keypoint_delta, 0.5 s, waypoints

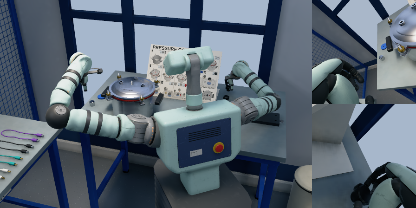R 418 1038 1876, 0 100 1, -23 -1 97, 19, tips 14 16 91, 14 59 91, 5 37 58. L -339 807 1467, 0 100 0, 32 0 -95, 18, tips 14 -18 91, 14 -60 92, 5 -37 63. Base. Camera 1924, -1 52 85, 100 1 0

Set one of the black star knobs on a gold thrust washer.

R486442415497500515498500484t500507498i501492498m500500496 L500500499t499500500i500500500m500500500 B500500500
